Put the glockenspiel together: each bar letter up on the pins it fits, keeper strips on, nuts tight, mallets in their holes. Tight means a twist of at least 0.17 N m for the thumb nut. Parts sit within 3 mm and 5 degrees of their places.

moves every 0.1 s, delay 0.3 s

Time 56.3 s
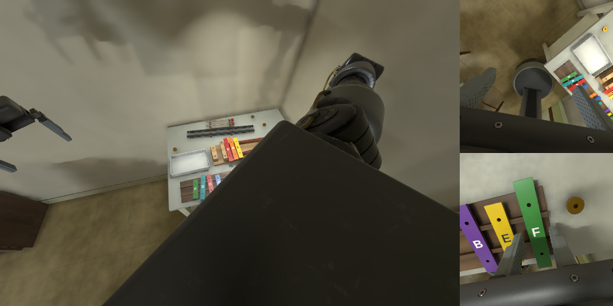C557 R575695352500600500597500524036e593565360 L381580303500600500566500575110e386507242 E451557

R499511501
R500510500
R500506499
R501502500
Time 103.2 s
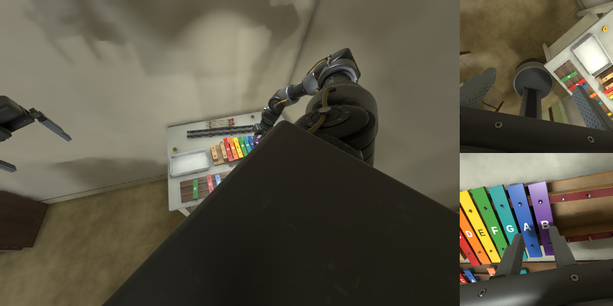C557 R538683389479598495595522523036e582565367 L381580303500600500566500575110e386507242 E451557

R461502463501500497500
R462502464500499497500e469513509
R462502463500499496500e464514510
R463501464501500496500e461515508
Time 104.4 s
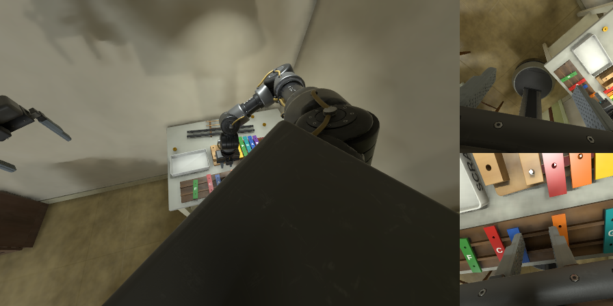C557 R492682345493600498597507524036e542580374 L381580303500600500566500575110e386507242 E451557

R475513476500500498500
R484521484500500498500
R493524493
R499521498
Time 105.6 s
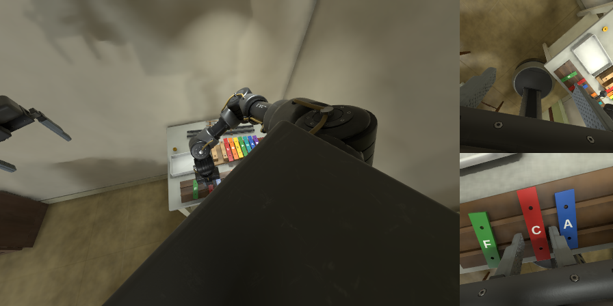C557 R473694327500600499597500524036e513594363 L381580303500600500566500575110e386507242 E451557

R500501500
R500502500501501500500
R500505500e496500498
R500508501
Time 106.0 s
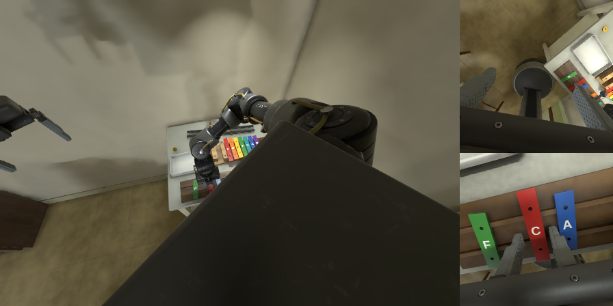C557 R473694327500600499597500524036e513594363 L381580303500600500566500575110e386507242 E451557

R500509502501500500500
R500509501
R500507500
R500505500
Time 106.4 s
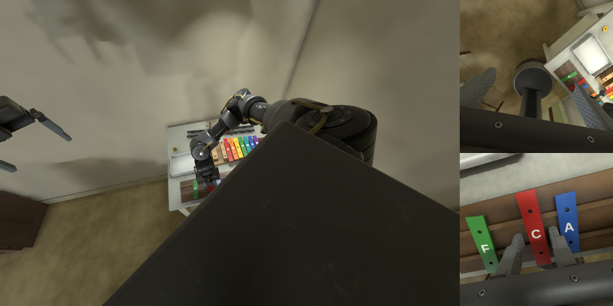C557 R473697327500600500597500524036e512595363 L381580303500600500566500575110e386507242 E451557

hold
hold
hold
R500499500500500500464
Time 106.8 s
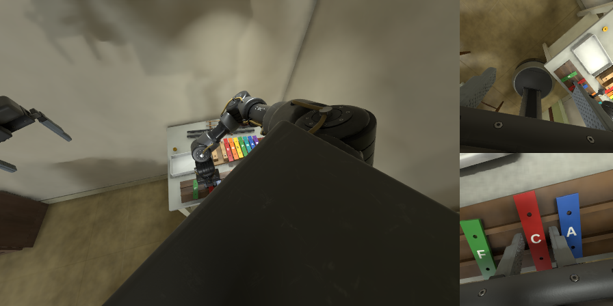C557 R473700327500600501597500524036e512597362 L381580303500600500566500575110e386507242 E451557

hold
R500500500
hold
hold
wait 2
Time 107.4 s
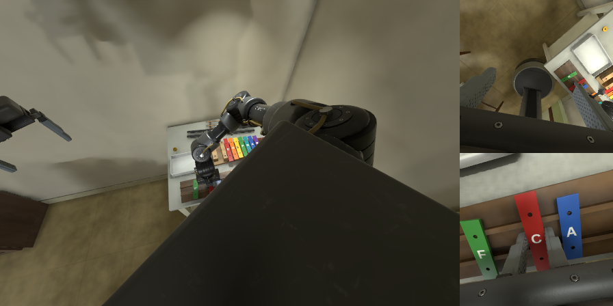C557 R473700327500600501597500524025e512597362 L381580303500600500566500575110e386507242 E451557

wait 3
R500498500
R500496500
R500492500
R501489499
R500484499
R500480499
R500476500
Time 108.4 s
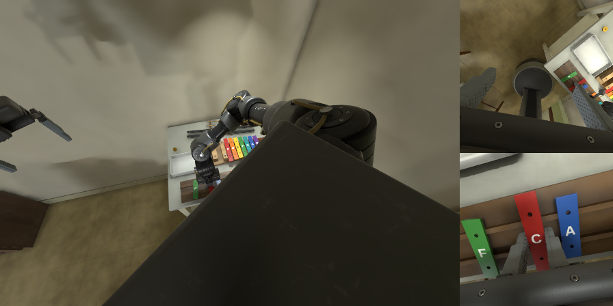C557 R473698327500600501597500524024e512596362 L381580303500600500566500575110e386507242 E451557

R502474501
R509475507
R517479515499500501500
R525487522499500502500
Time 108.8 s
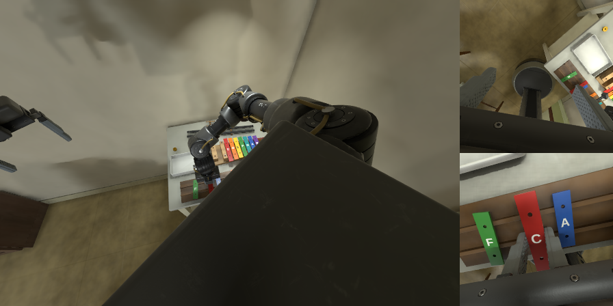C557 R473690327500600501597500524024e512592365 L381580303500600500566500575110e386507242 E451557

R529494527499500503500
R531498529499500503500
R530499527499500503500
R531500526e544486506
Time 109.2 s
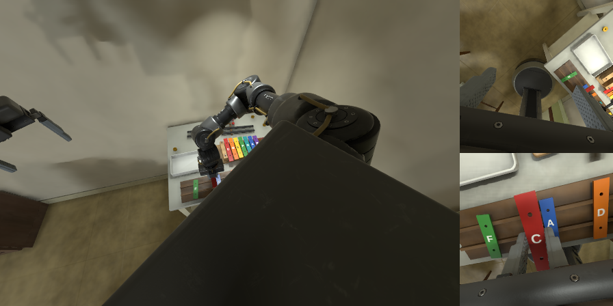C557 R479682333498600500597502524024e521586370 L381580303500600500566500575110e387507242 E451557

R531500526500500502500e544486504
R531499526500500503500e545485502
R533498526499500503500
R533497527499500503500
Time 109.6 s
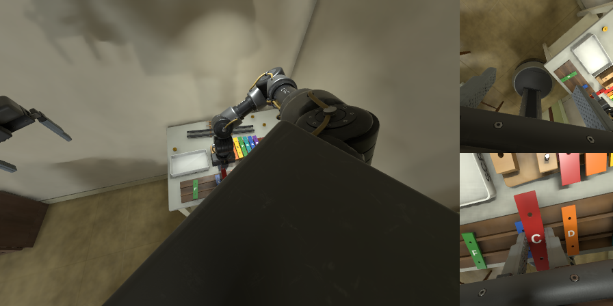C557 R491682344495600499597505524024e540581373 L381580303500600500566500575110e386507242 E451557

R533499527499500503500
R532500527500501503500
R532500527500501503500
R532499527500500502500
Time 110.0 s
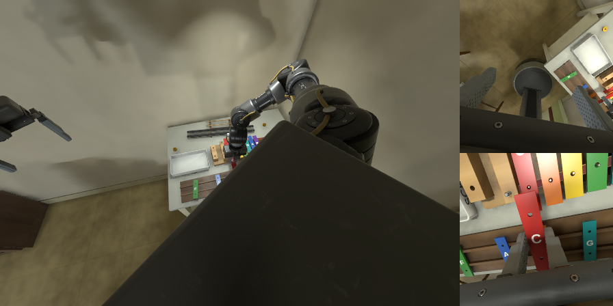C557 R505681355491600498597509524024e558575373 L381580303500600500566500575110e386507242 E451557

R533499527499500502500
R532500525499500503500
R530501524500500503500
R530500525500500503500
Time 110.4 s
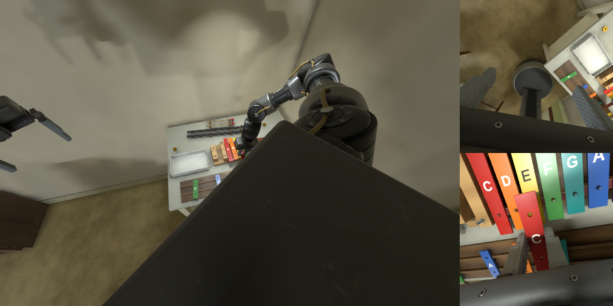C557 R518681366487599498596513523024e573569371 L381580303500600500566500575110e386507242 E451557

R531500526
R530500526500500502500
R528499524500500502500
R526499521499500502500
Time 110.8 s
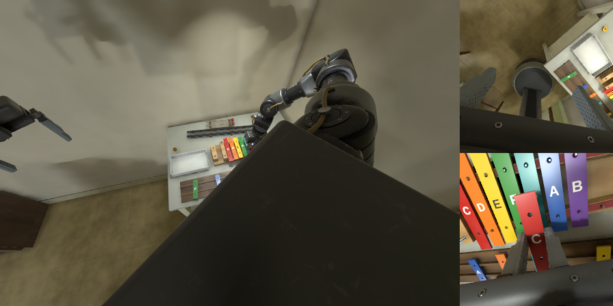C557 R531682377483598497596517523024e581565367 L381580303500600500566500575110e386507242 E451557

R523499520499500502500
R519502517500500502500
R515505514
R509508507
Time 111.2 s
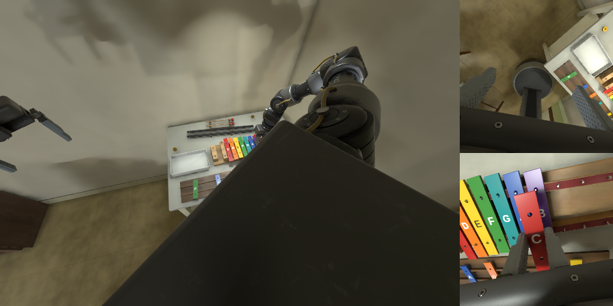C557 R543682387480598496595520523024e586563365 L381580303500600500566500575110e386507242 E451557

R504509502
R501507500
R500505499
R500503500
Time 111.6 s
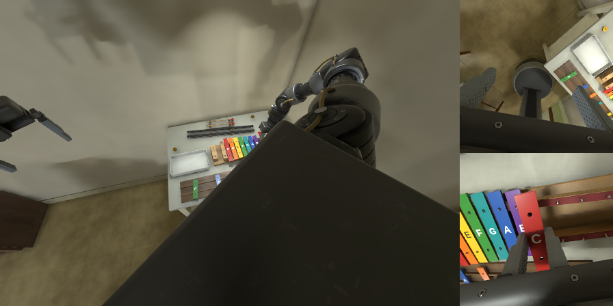C557 R549684392478598495595522523024e586564365 L381580303500600500566500575110e386507242 E451557

R500504500
R500503500
R500503499
hold
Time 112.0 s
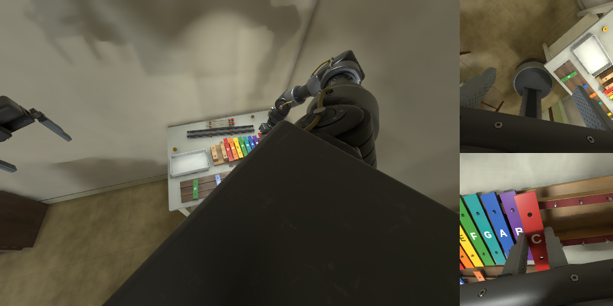C557 R549686393479598495595522523024e584566366 L381580303500600500566500575110e386507242 E451557

R500501499
hold
R500501500
hold
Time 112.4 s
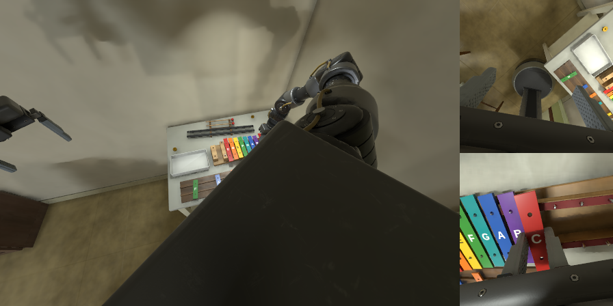C557 R549688392478598496595522523024e584567366 L381580303500600500566500575110e386507242 E451557

hold
hold
R499500500e496499503
R499502500
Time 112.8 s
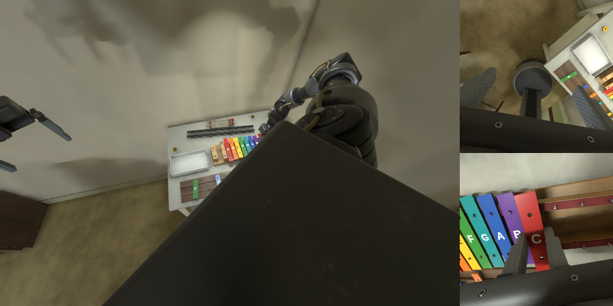C557 R549688393478598496595522523024e583567366 L381580303500600500566500575110e386507242 E451557

R498502501
R500502500
R500501500
hold
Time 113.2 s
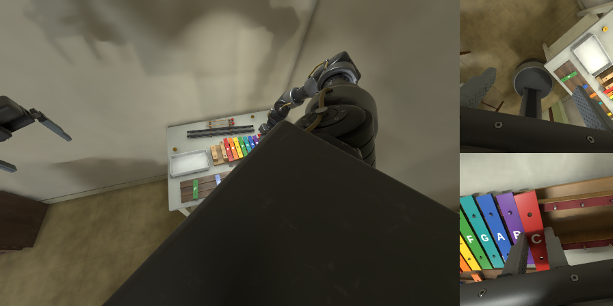C557 R549689393478598496595522523024e582567366 L381580303500600500566500575110e386507242 E451557

hold
hold
hold
R500500500
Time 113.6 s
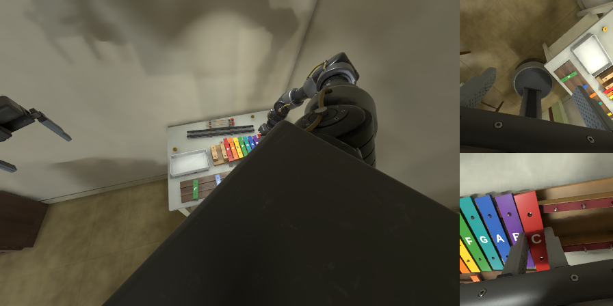C557 R549689393479598496595522523024e582568367 L381580303500600500566500575110e386507242 E451557

R500501500
R500502500
R500502500
R499503500
hold
R500501499
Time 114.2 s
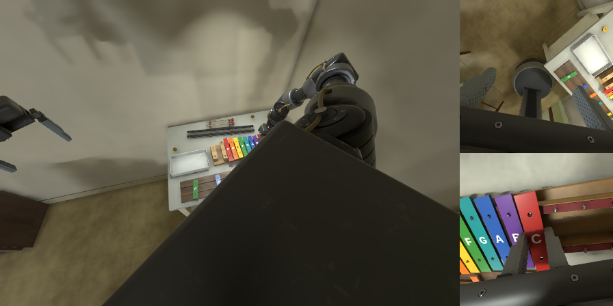C557 R549690393479598496595522523024e582568367 L381580303500600500566500575110e386507242 E451557

hold
hold
hold
R500500500500500500514
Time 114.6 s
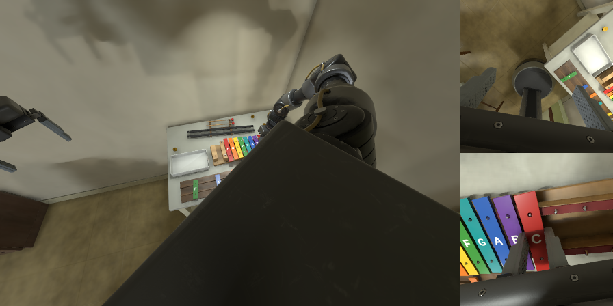C557 R549691393479598496595522523024e581569367 L381580303500600500566500575110e386507242 E451557

R500500500500500500512
hold
hold
hold
hold
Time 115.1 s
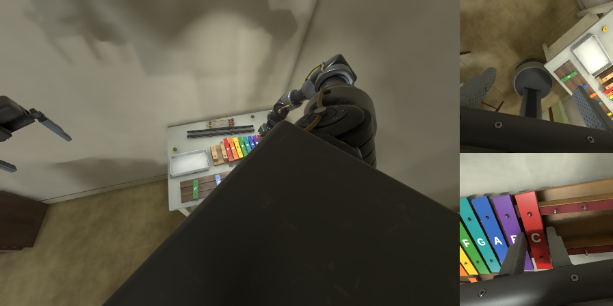C557 R549691393478598496595522523037e581569367 L381580303500600500566500575110e386507242 E451557

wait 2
R500497500
R500493500
R500487501
R499482499
R494480493
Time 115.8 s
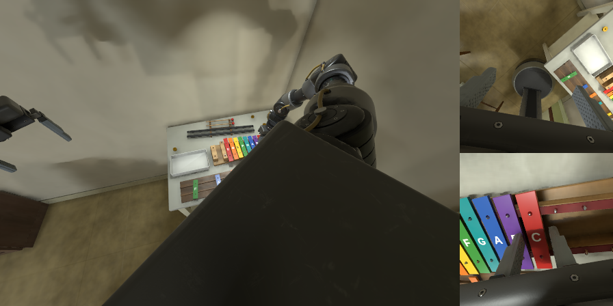C557 R549690393478598495595522523036e581569367 L381580303500600500566500575110e386507242 E451557

R488482484500500499500
R480489474500500497500
R475496466500500496500
R470501460501500496500
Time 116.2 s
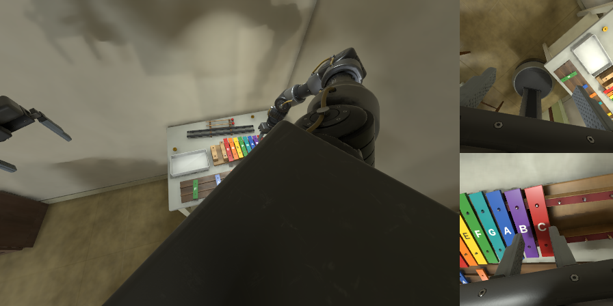C557 R547684391479598496595522523036e585564366 L381580303500600500566500575110e386507242 E451557

R469502458501500495500
R468501457500500495500
R468501457500500495500
R468501457501500496500e472514510
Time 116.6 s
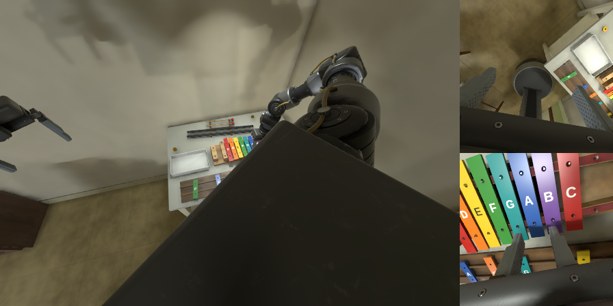C557 R537682377484599497596516523036e585563366 L381580303500600500566500575110e386507242 E451557

R469501457501500496500
R468500458501499495500
R468501458500499495500
R470503460500500496500
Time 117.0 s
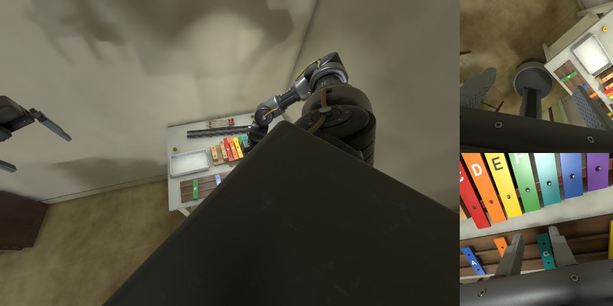C557 R524682359490600498597510523036e576569369 L381580303500600500566500575110e386507242 E451557

R473506464501500496500
R481514473501500497500
R487521482500500498500
R494523491
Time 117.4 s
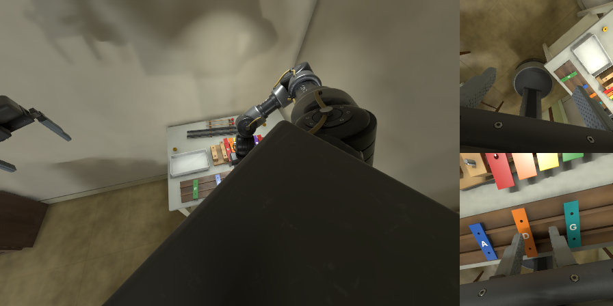C557 R511683342497600499597503524036e559577372 L381580303500600500566500575110e387507242 E451557

R498521496e490512496
R500515499e495506498
R500508500e498504498
R501503499
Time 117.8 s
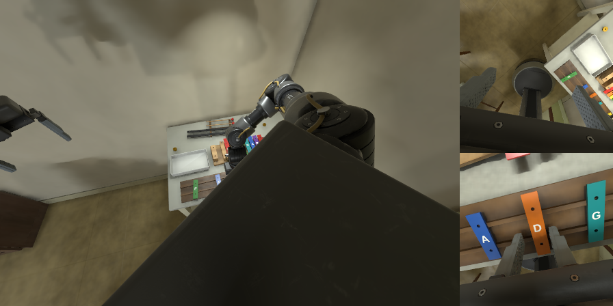C557 R506691336499600499597501524036e547586371 L381580303500600500566500575110e387507242 E451557

hold
hold
hold
R500501501
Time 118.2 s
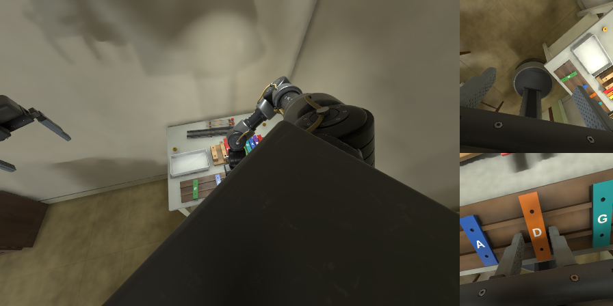C557 R506694336499600499597501524036e546588370 L381580303500600500566500575110e387507242 E451557

R500502501501500499500
R501505500
R501508500
R501510500
R501509500
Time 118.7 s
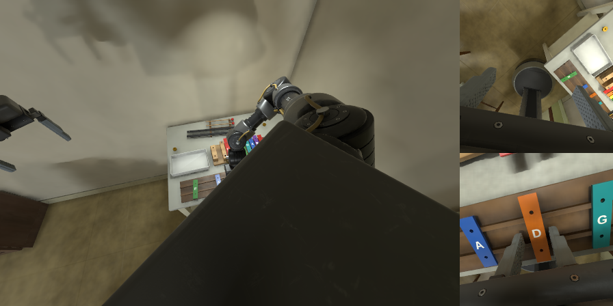C557 R506695336500600500597500524036e546589370 L381580303500600500566500575110e386507242 E451557

R500507499
R500504500
hold
R500500500
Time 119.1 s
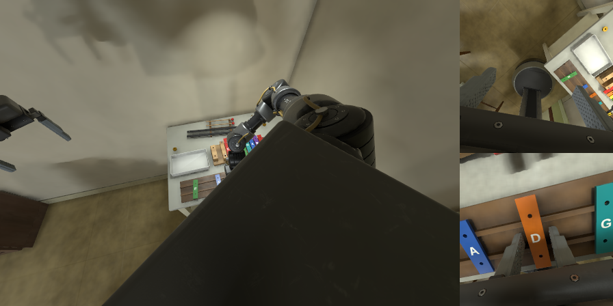C557 R507698336500600500597500524036e545591369 L381580303500600500566500575110e386507242 E451557

hold
hold
R500500500500499500464
hold
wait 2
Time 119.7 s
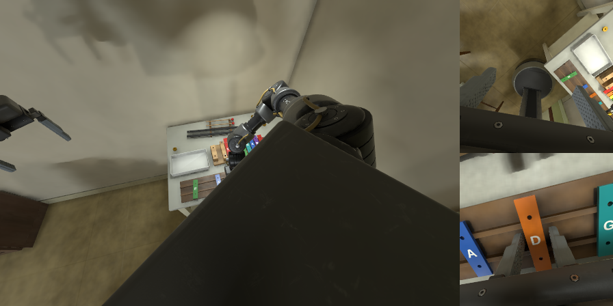C557 R507700336500600500597500524036e545591369 L381580303500600500566500575110e386507242 E451557

hold
hold
hold
hold
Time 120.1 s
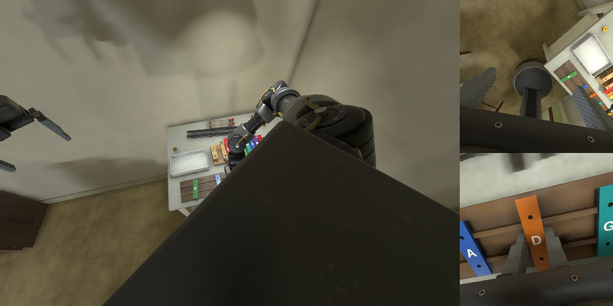C557 R507700336500600500597500524025e545591369 L381580303500600500566500575110e386507242 E451557

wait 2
R500498499
R500496499
R499492500
R500489500
R499485500
R500481499
R500477500
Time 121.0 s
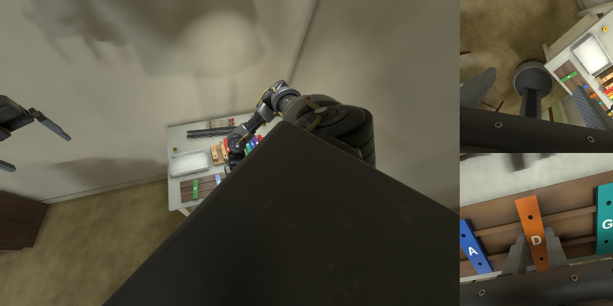C557 R507698336500600500597500524024e545591369 L381580303500600500566500575110e386507242 E451557

R502475502
R506475507500500500500
R512476514500501501500
R519484521500500502500
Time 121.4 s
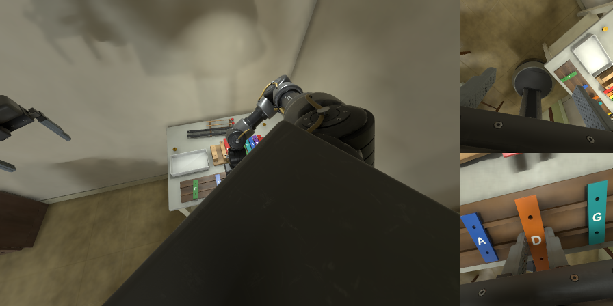C557 R507691336500600500597500524024e547587371 L381580303500600500566500575110e386507242 E451557

R523493527499500503500
R525498530499500503500
R526498531499500504500e538478495
R526497531499500504500
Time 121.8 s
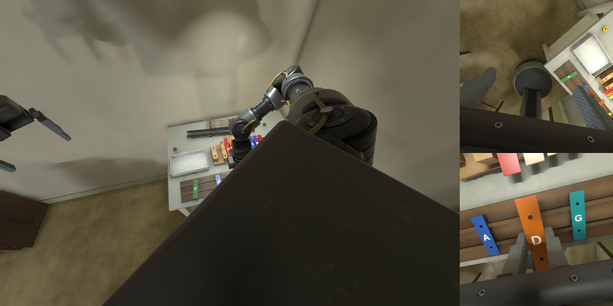C557 R511682341499600500597501524024e555579373 L381580303500600500566500575110e387507242 E451557

R526497531500500504500
R526498530500500503500
R526498528499500503500
R526499528499500503500
